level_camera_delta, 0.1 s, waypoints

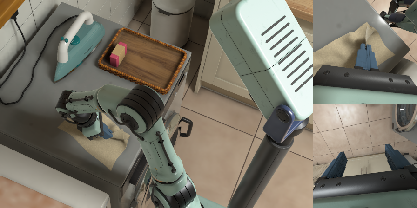R 511 1089 656, 0 100 0, -91 0 41, 94. L -90 1301 672, 44 90 4, 16 -3 -99, 2. Camera 1354, 5 85 52, 100 -5 0

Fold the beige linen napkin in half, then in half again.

R500501500 L499500488526516505502
